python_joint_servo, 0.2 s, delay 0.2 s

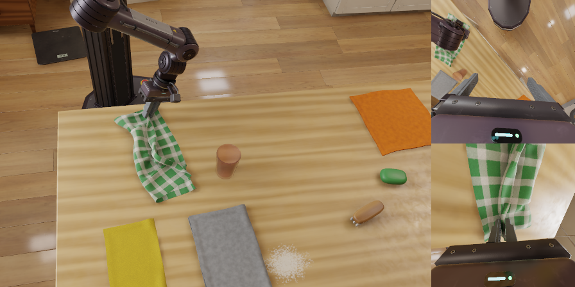R joints 93 42 -129 103 -77 -8 -4, 374 -323 27, -18 -36 -92, -40 -83 40, 10. L joints 142 -10 -128 65 -75 66 155, 511 -33 430, 0 0 -100, 0 100 0, 110. Torso joints 758. Camera 960 -1002 1101, -26 53 -80, 83 55 10
right.servo_j([1.624, 0.742, -2.245, 1.794, -1.351, -0.133, -0.067])
right.gripper.move(0.010)
left.servo_j([2.485, -0.176, -2.237, 1.128, -1.309, 1.148, 2.702])
left.gripper.move(0.110)
torso.move(0.758)

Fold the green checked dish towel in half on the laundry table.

right.servo_j([1.639, 0.826, -2.238, 1.845, -1.288, -0.165, -0.106])
right.gripper.move(0.026)
left.servo_j([2.486, -0.176, -2.237, 1.128, -1.309, 1.148, 2.703])
